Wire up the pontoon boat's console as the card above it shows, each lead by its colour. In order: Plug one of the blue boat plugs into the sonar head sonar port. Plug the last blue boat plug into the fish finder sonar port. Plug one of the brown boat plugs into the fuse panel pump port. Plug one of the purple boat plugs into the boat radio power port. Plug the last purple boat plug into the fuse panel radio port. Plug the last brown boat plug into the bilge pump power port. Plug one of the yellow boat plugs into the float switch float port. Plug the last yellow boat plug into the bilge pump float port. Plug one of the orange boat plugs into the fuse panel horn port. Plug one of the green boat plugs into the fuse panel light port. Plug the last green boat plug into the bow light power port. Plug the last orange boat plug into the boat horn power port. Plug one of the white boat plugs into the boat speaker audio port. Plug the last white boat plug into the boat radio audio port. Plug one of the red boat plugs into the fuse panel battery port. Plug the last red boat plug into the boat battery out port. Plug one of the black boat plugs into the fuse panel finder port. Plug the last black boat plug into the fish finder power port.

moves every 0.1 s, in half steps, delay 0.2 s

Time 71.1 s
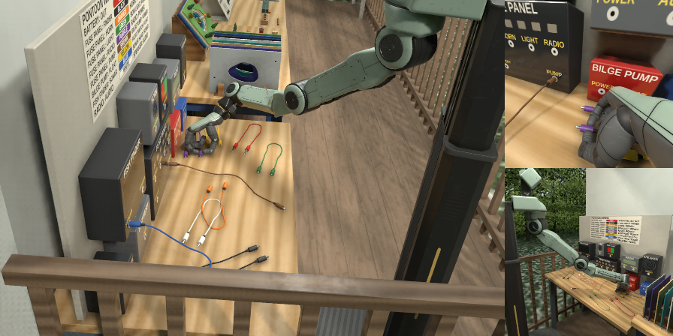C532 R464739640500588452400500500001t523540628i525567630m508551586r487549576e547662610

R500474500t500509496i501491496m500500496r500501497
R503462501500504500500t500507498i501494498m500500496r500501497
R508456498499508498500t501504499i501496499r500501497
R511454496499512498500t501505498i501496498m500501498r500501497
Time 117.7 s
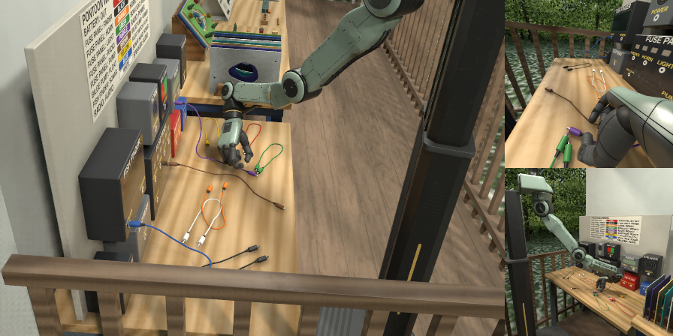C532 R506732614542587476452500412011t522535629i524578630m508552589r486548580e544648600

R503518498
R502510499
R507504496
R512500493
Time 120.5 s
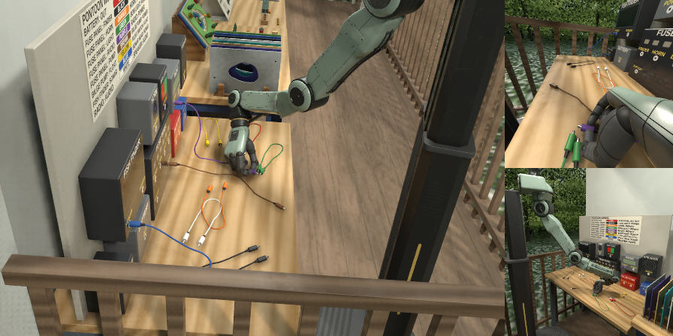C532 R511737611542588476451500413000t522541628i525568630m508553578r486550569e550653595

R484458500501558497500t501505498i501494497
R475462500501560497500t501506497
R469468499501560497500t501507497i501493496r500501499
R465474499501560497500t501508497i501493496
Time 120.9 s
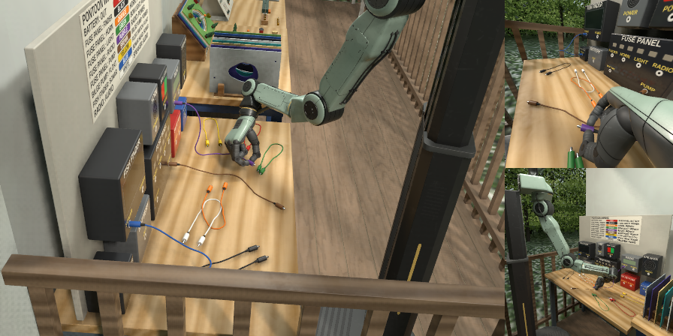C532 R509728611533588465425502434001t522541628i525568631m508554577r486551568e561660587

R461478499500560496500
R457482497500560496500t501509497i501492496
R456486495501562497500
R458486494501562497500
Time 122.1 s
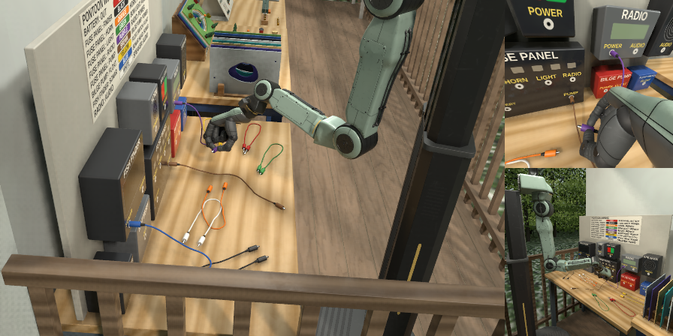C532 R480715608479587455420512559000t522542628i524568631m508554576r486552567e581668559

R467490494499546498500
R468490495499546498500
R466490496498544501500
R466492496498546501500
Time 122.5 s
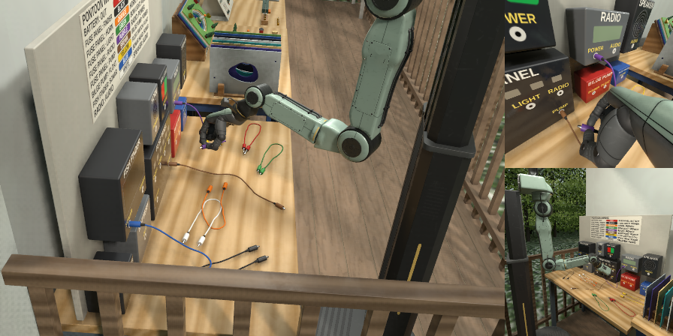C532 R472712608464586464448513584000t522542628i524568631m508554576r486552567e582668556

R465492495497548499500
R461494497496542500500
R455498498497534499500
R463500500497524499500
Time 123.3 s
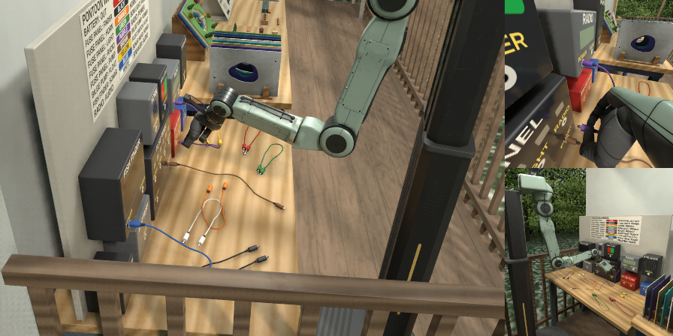C532 R455710608449585488505517598000t522542628i524568631m508554576r486552567e569667559

Rr500500501
hold
hold
R493500499
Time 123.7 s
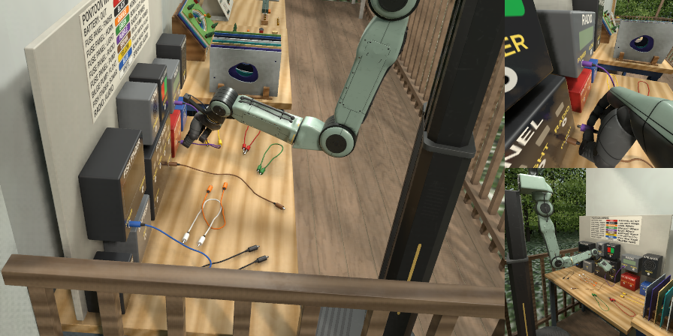C532 R455709608449585488505517598001t523541629i525568631m508554576r486552567e569667559

R484500500501502497500
R478498501501504497500
R477498499499504498500
R480500497499502498500
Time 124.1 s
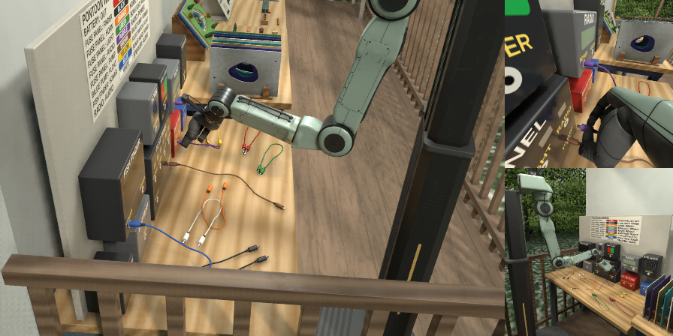C532 R454709608450586488506517598001t523541629i525568631m508554576r486552568e566666560

R486500499
R489500501
R493500499
R495500499
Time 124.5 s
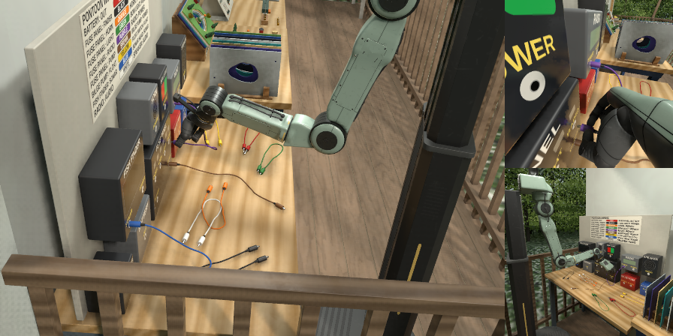C532 R449709608451586489508517598001t523541629i525568631m508554576r486552568e562665561

R493500499
R491500500
R489500501
R489498501t501505498i501495498
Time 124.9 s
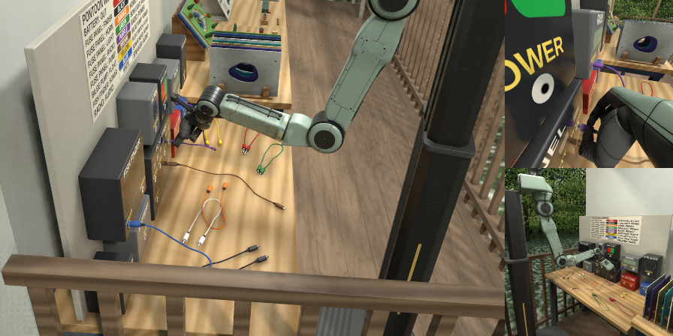C532 R448709608451586489508517598001t523541629i525568631m508554576r486552568e560665561

R493498499t501506498i501494497
Rt501506497
Rt501507497i501492496
Rt501508496i501491495
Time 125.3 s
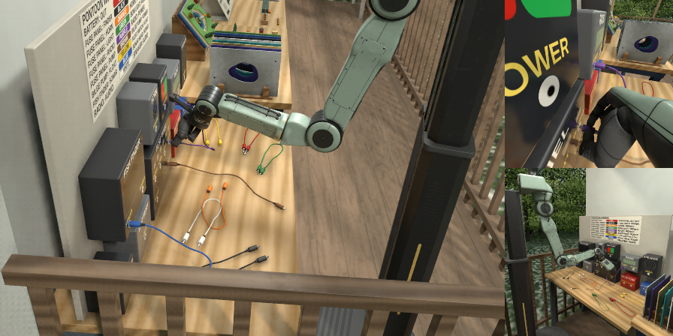C532 R447709608451586489508517598001t523541628i525568631m508554576r486552568e559665561

hold
Rt502514493i503486492
R496498500t503519490i504482488
R493498499i504481488
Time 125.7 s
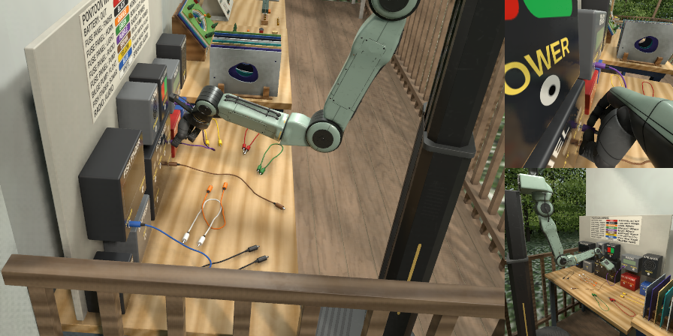C532 R447709608451586489508517598000t522542628i524568631m508554576r486552568e559665561

R488498500t503520489i503480487
R484498500
R482498501
R481498499t504519490r500500499
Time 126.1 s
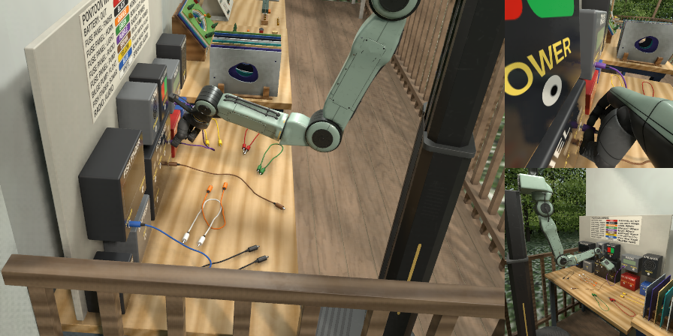C532 R446709608451586489508517598000t522542628i525568631m508554576r486552568e558664561

R479498500
R479498500
R484498500
hold
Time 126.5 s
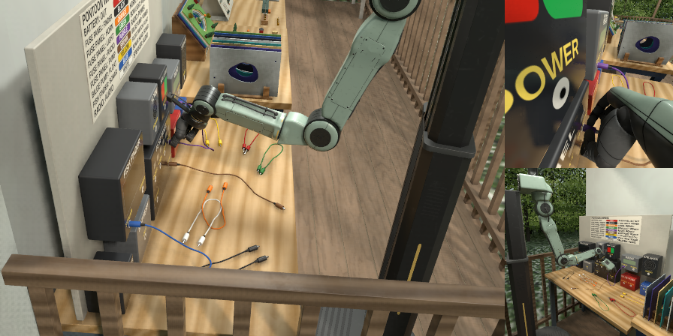C532 R445709608451586489508517598000t521542628i525568631m508554576r486552567e557664562

hold
R491498500
R496496500t503515493i503484491
R497496499t501505498i501494497
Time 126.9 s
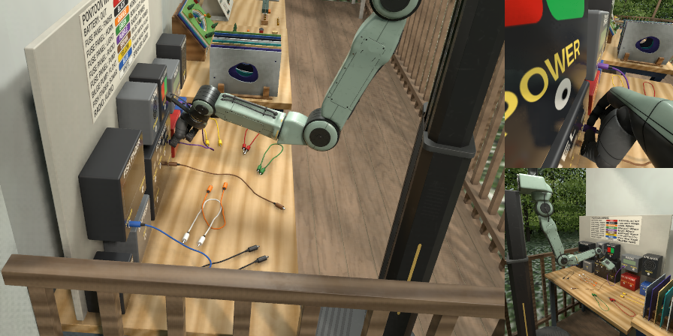C532 R445709608451586489508517598000t520543628i525568631m508554576r486552567e557664562

Rt500499500i500501500
hold
Rt500499500i500501500
Rt500498500i500501500
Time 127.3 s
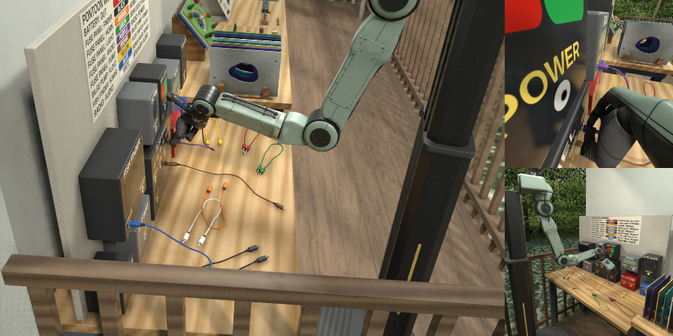C532 R445709608451586489508517598001t520542628i525569631m508554576r486552567e557664562

Rt500496500i500503500
Rt501493500i499509499m500499504r500498504
Ri498509499m500500507r500497507
R500500500i499505499m500500507r500497509
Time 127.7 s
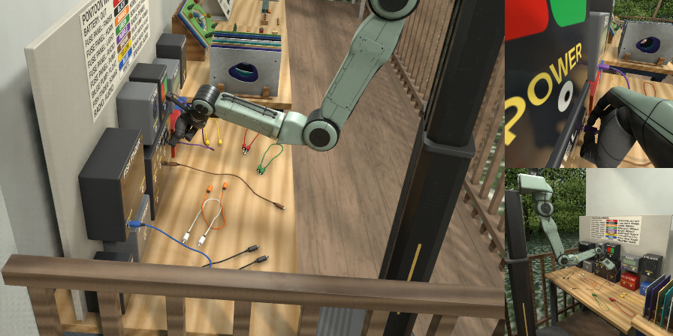C532 R444709608451586489508517598003t520540628i524571631m508554576r486552567e557664562

R504500500t501499501m500500507r500498507
R523490501m500499506r500500505
R547480501500498500500i500499500m500499505r500500503
R560476496502486499500m500499503r500500502
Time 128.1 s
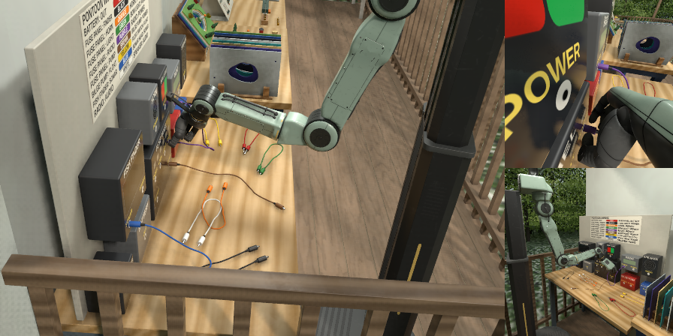C532 R445709608451586489508517598012t521535628i523578630m508554584r486548576e557664562

R562478492502472499500
R562484488503458501500m500500501r500500501
R559490482503450501500
R558496476503448501500
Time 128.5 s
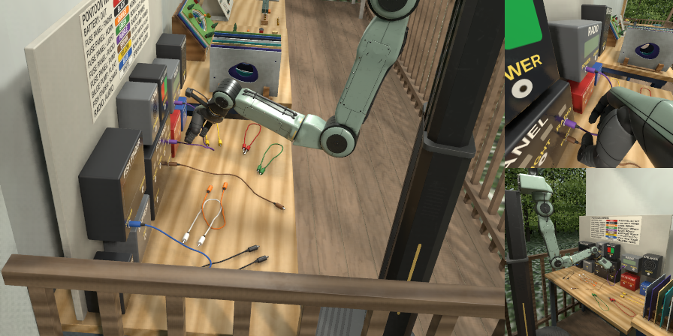C532 R458704606453587483493516598011t522535629i523578630m508552589r486548579e569667559

R556500473504448502500
R555504471504448502500
R556508468504448502500
R555508464504448502500
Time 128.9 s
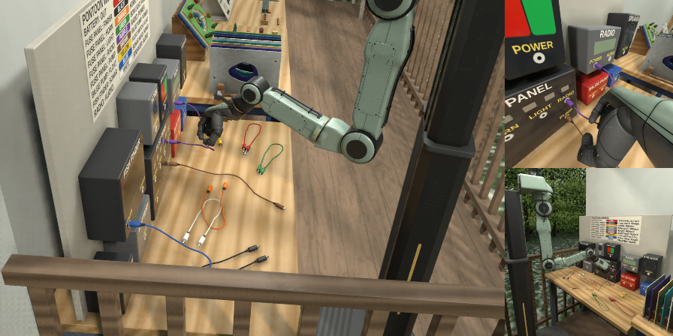C532 R472703600462587468455513588011t522535629i523578630m508552589r486548580e584668555

R556508461501446502500
R557508458501446502500
R557508458502444503500
R557508458502442503500
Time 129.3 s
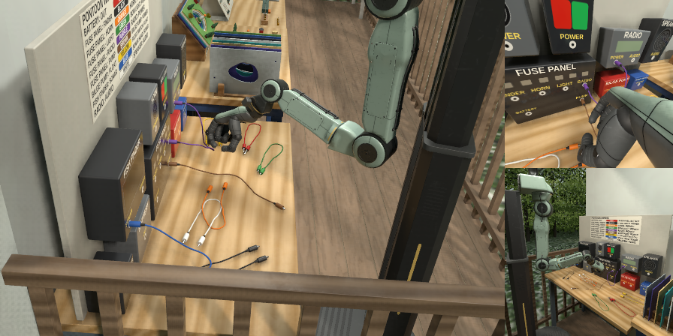C532 R483704593474587459426510567011t522535629i523578630m508552589r486548580e592668549

R555506459499442503500
R555506459499442503500
R557506458499442503500
R559508457498442501500
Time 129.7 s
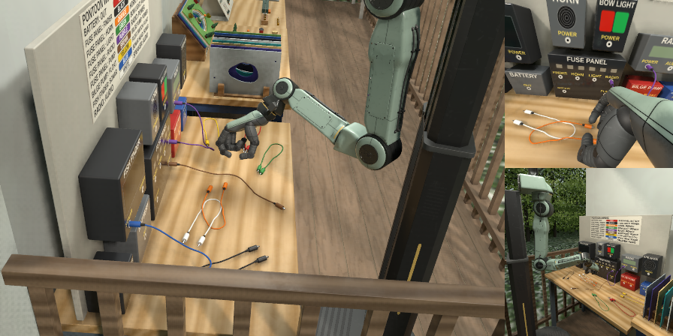C532 R498706582492588453403505525011t522535629i523578630m508552589r486548580e594668546

R560510456498442501500
R557510458498444501500
R552508461497448502500
R541506472496460500500
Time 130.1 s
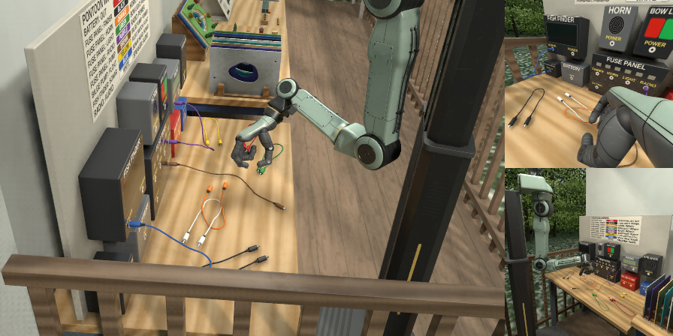C532 R512707572510588454402502481011t522535629i523578630m508552589r486548580e593668546

R524504486499476498500
R509502495499488498500
hold
hold
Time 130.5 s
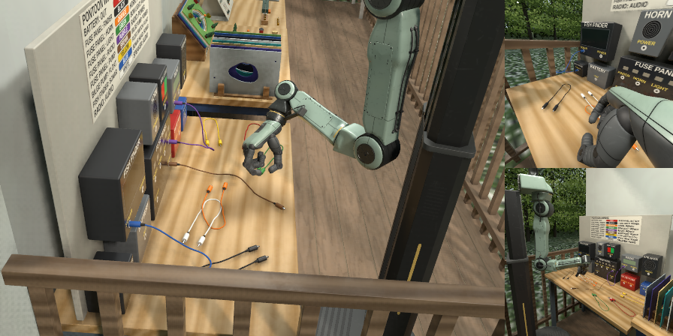C532 R520708567520588457410500457011t522535629i523578630m508552589r486548580e593668546

R497492518502508503500
R490482538503516514500
R481470559507526524500
R474462575510534529500
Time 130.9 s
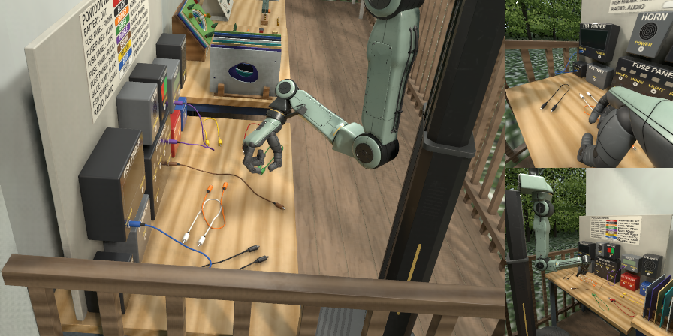C532 R520708568519588457409499459011t522535629i523578630m508552589r486548580e592668547

R472456588514538533500
R472452596518540536500
R473450598520542535500
R472450596523544533500
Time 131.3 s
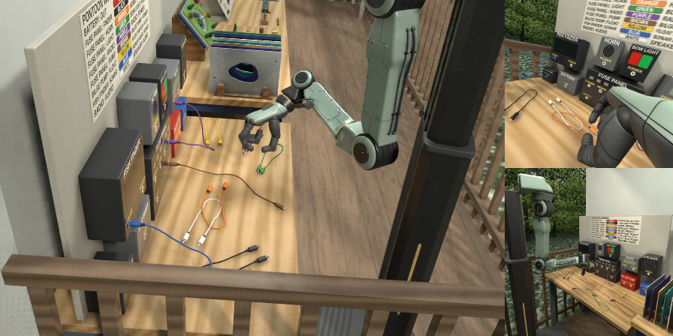C532 R512698588484592464404477484011t522535629i523578630m508552589r486548580e591668545

R470452597525544532500
R469454596528542533500
R468452594531540531500
R468452590535538529500
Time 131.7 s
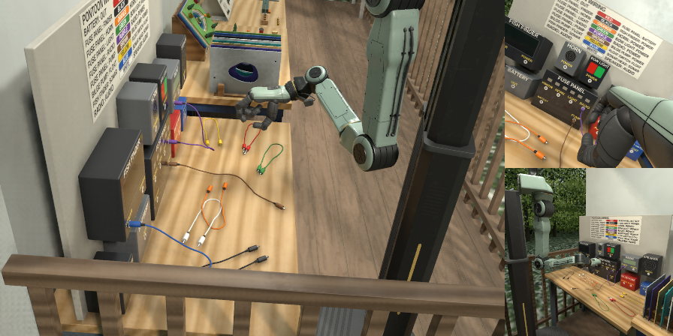C532 R504687611453588490412454508011t522535629i523578630m508552589r486548580e591667542

R472460580529536523500
R478470566522532518500
R484482541513522511500
R492494518507512505500
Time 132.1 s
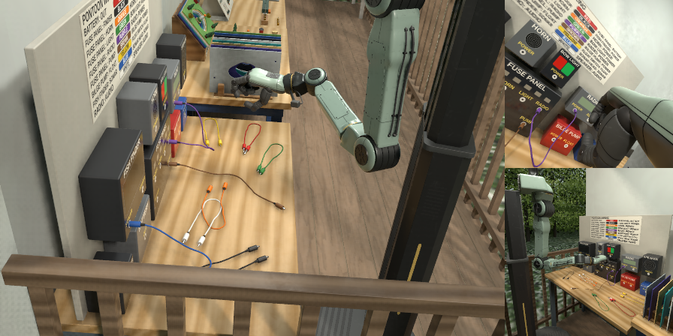C532 R497677631439576522426436519011t522535629i523578630m508552589r486548580e592667541

R496498505
hold
hold
hold
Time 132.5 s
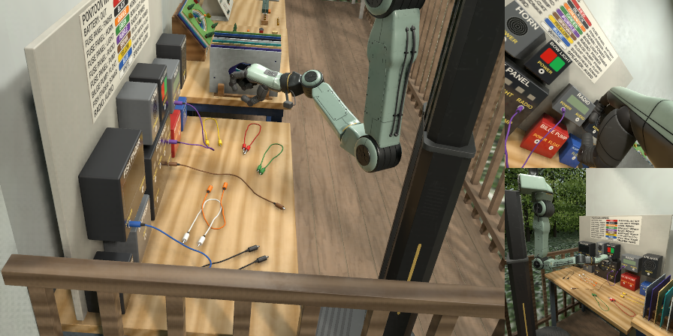C532 R496675636439573531430432521011t522535629i523578630m508552589r486548580e592667541

R510520478492486493500
R523538455483470487500
R529548442479460484500
R530554435479454480500
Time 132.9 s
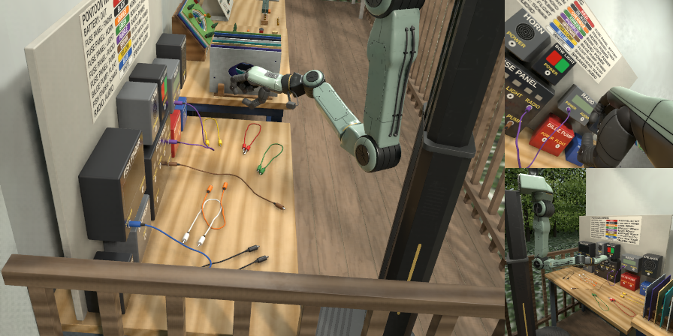C532 R497678632439576523426435519011t522535629i523578630m508552589r486548580e592667540

R529556430479452475500
R530554428478452473500
R532554427480452470500
R535558427482450469500
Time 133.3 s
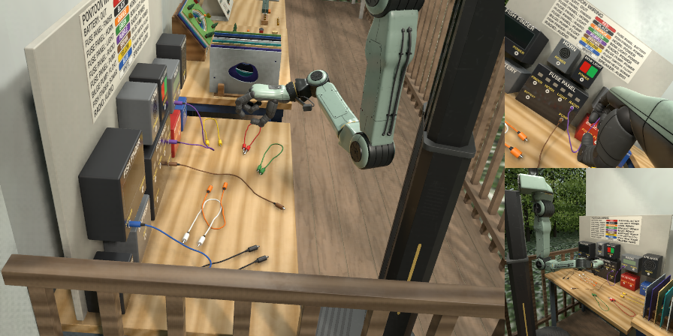C532 R504690615450586492414449500011t522535629i523578630m508552589r486548580e589668544

R533558428485450469500
R528558429488450467500
R527558427490450466500
R529556426492452466500
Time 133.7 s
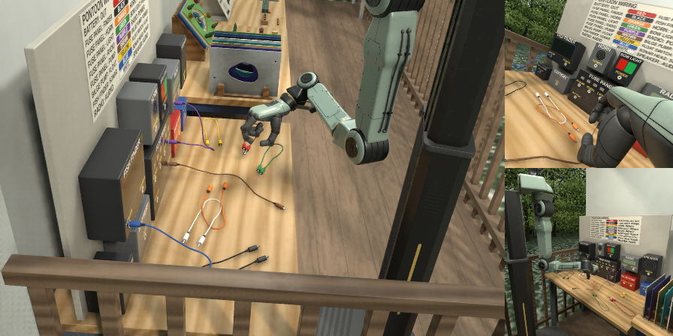C532 R513704598478592468409468472011t522535629i523578630m508552589r486548580e587668551

R531560425497452467500
R527564427500454468500
R522562441500460472500
R512558461502470478500
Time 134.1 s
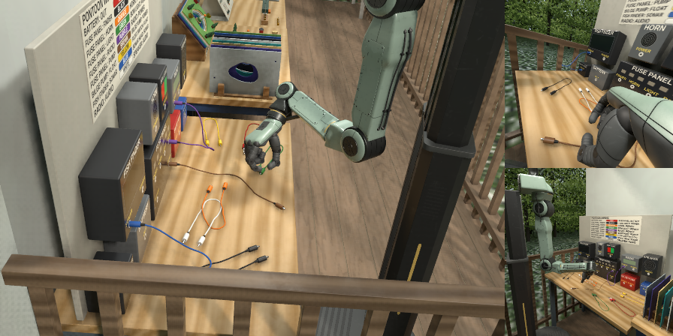C532 R520716583510592463418486444011t522535629i523578630m508552589r486548580e585668555

R506540478502482487500
R504518491500492496500
R503504498499496498500
hold
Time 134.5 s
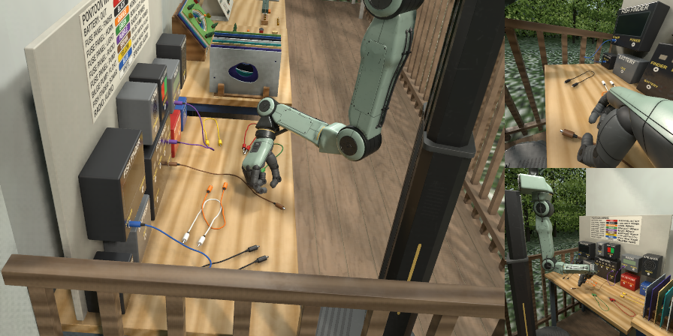C532 R525728574534589469433500426011t522535629i523578630m508552589r486548580e583668557

hold
hold
R512512489500496500500
R528524477499492498500
R534528471497490499500
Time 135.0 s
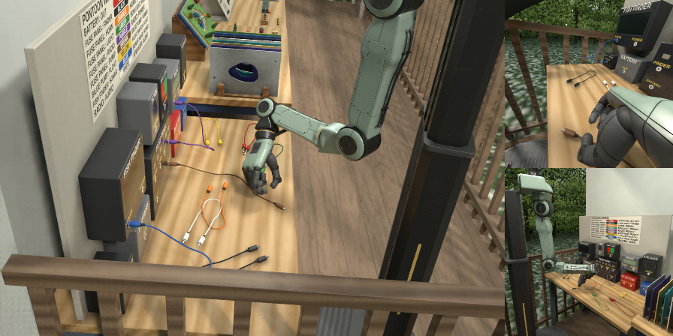C532 R525728574535589469434500425011t522535629i523578630m508552589r486548580e582668557

R532528471497490499500
R521528481499494498500
R509524492
R503516498
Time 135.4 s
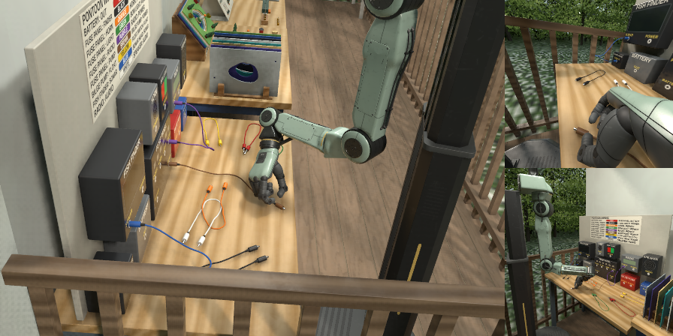C532 R532734568538588470439499421011t522535629i523578630m508552589r486548580e586668554

R502510499t500502500i500498500
R500506500t500505500i500495500
R500504500
Ri500495500
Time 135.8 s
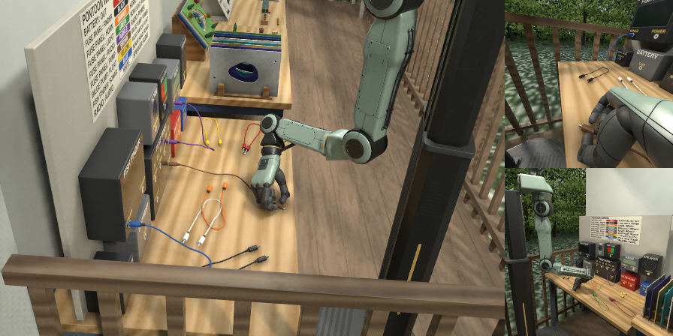C532 R533738567538588471440500420011t522535629i523578630m508552589r486548580e586668554

Ri500495500
Rt500501500i500495500
Rt500501500i500495500
Rt500503500i500495500
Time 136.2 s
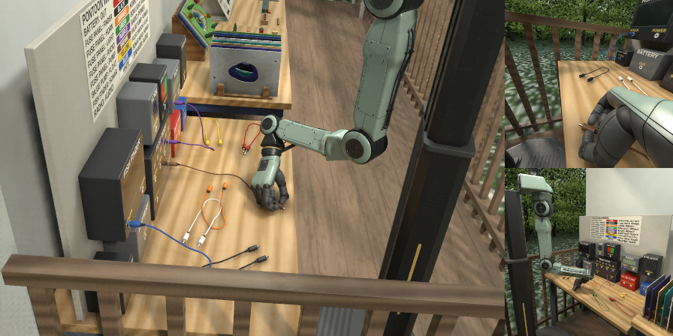C532 R533739567538588471440500420003t522540629i524572631m508552589r486548580e586668554

Rt500501499i500499499
Rt501503498i501497498m500500498r500500498
R500502500t501505497i501495497m500500496r500500496
Ri501495497
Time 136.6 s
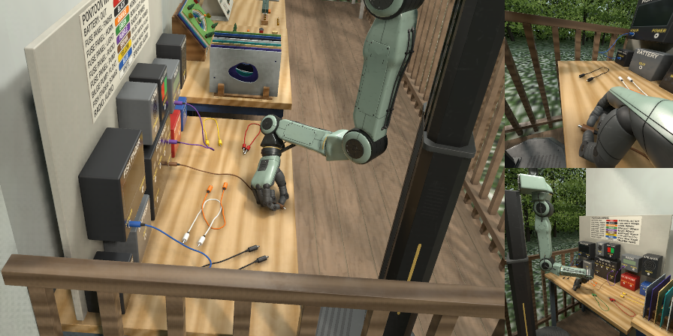C532 R533738567538588471439500420001t522540629i524568632m508552589r486548580e586668554

Rt501506497i501494497m500500496r500500496
R500498500t501507497i501493496m500500496r500500497
R497486499t501508497i501492496m500500496r500500497
R496472500500502500500m500500496r500501497
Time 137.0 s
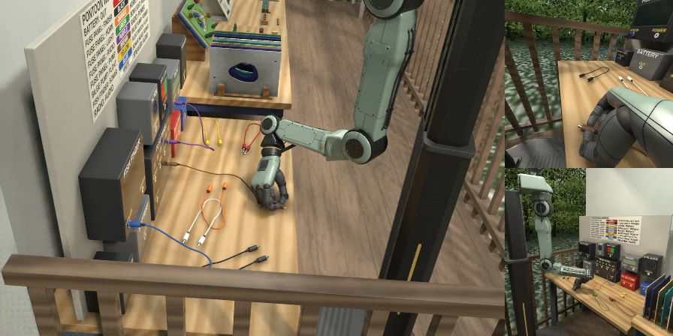C532 R533739567538588471439500420000t522541628i525568630m508553585r486548575e586668554

R497456506503512498500t501509497m500500496r500501497
R495446519506526494500i502491496r500501497
R483440547508540493500m500500497r500501497
R473440573508550491500i502491495m500501497
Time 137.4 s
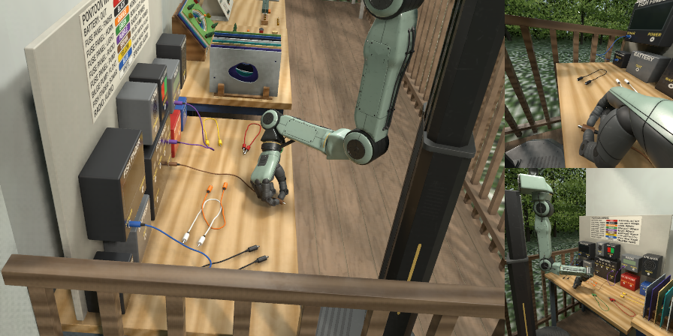C532 R532733567537588470436501423000t522542628i524568631m508553580r486549571e587668552

R465452591507552489500r500501498
R460464599506554487500r500502498
R460468603507554484500
R460470608505554485500
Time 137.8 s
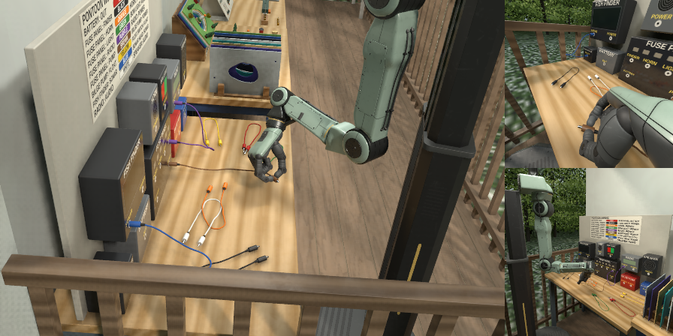C532 R527720582531588463414510450000t522542629i525568631m508554576r486550568e585668554

R457472610504556484500
R453476612503556485500
R454476609501556486500
R457476607500556484500
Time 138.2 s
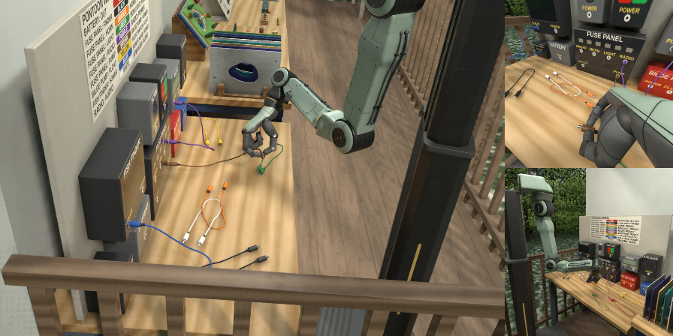C532 R517713605524586454403522491000t522542629i525568631m508554576r486552567e578667566

R459474606498556485500
R459472606498556485500
R459472606497556486500
R457476603495556487500
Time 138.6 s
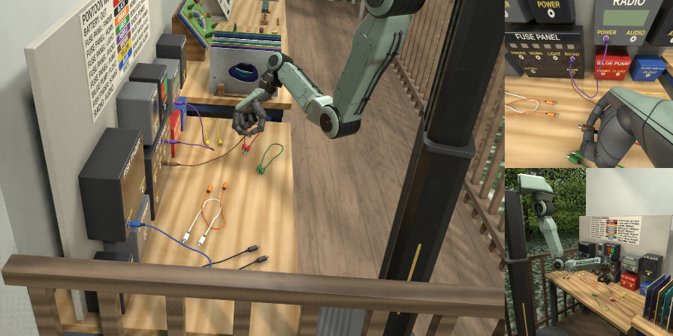C532 R507708629512582445411534531000t522542629i525568631m508554576r486552567e571664581

R447484597493556488500
R434498582492556491500
R423526535491556492500
R419554484489556493500
